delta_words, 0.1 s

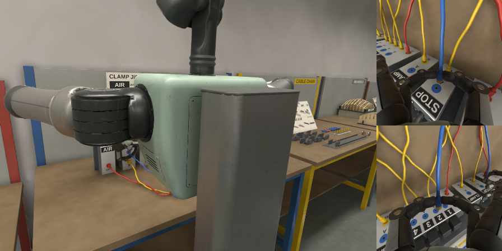R 15 371 1115, -51 86 -3, -74 -46 -49, 6, tips 0 -14 127, 23 103 128, 0 10 129, -23 104 128. L -268 433 1034, 34 81 47, -68 56 -47, 7, tips 0 15 128, 23 -101 130, 0 -10 130, -23 -102 130. Base. Camera 527, 1 25 97, 100 -4 0

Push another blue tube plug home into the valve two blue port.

R right 0 close 6t500517489i500500500m500474480r500500500 L right 1 tipaway 0 close 7t500485491i500500500m500524482r500498499 B500500500
